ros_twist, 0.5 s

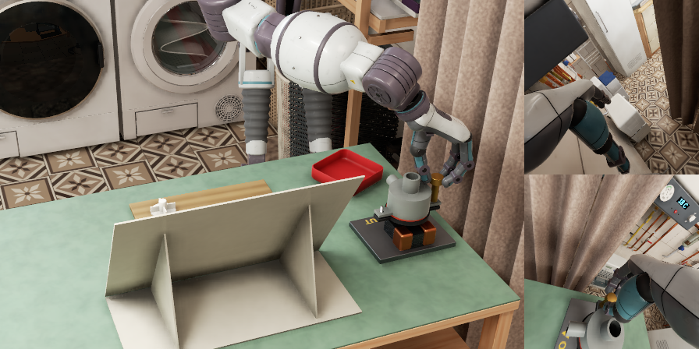R 851 155 138, 0 0 -100, 2 100 0, 16, tips 23 40 152, 34 76 154, 9 76 154. L 572 776 199, 0 0 -100, -100 0 0, 119, tips 21 13 152, 30 -130 154, 6 -130 154. Camera 2231 -368 1035, -84 11 -53, 12 99 2

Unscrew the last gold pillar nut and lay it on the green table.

right_twist: {linear: {x: -0.002, y: 0.000, z: 0.008}, angular: {x: 0.01, y: 0.00, z: -0.68}}
right_gripper: {position: 0.019}
right_thumb: {thumb_x: 0.000, thumb_y: -0.045, thumb_z: 0.014}
right_index: {index_x: 0.004, index_y: 0.026, index_z: 0.008}
right_middle: {middle_x: 0.001, middle_y: 0.024, middle_z: 0.009}
left_twist: {linear: {x: 0.001, y: 0.000, z: 0.000}, angular: {x: 0.00, y: 0.00, z: 0.00}}
left_gripper: {position: 0.119}
left_thumb: {thumb_x: 0.000, thumb_y: 0.000, thumb_z: 0.000}
left_index: {index_x: 0.000, index_y: 0.000, index_z: 0.000}
left_middle: {middle_x: 0.000, middle_y: 0.000, middle_z: 0.000}
